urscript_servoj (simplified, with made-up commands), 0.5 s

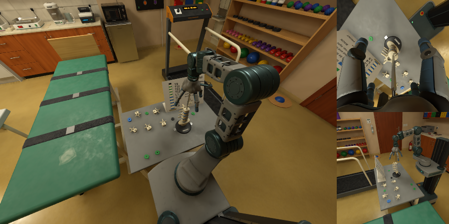R joints 71 -68 2 108 0 70 -96, 440 -179 339, 0 0 -100, -4 100 0, 160, tips 0 -93 158, 94 0 157, 0 93 158, -93 0 157. Torso joints 593. Base. Head -22 52. Camera 10 135 858, 58 -23 -78, -37 -93 0
servoj([1.2455, -1.1791, 0.0425, 1.8779, -0.0010, 1.2227, -1.6810])
rq_move(0)
set_thumb([0.000, -0.093, 0.158])
set_index([0.094, 0.000, 0.157])
set_middle([0.000, 0.093, 0.158])
set_ring([-0.093, 0.000, 0.157])
set_torso([0.593])
set_base([0.000, 0.000, 0.0000])
set_head([-0.3798, 0.8993])

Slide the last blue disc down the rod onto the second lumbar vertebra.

servoj([1.2471, -1.1762, 0.0179, 1.7108, -0.0028, 1.4143, -1.6836])
rq_move(58)
set_thumb([0.000, -0.070, 0.158])
set_index([0.071, 0.000, 0.158])
set_middle([0.000, 0.071, 0.158])
set_ring([-0.071, 0.000, 0.158])
set_torso([0.591])
set_base([0.000, 0.000, 0.0001])
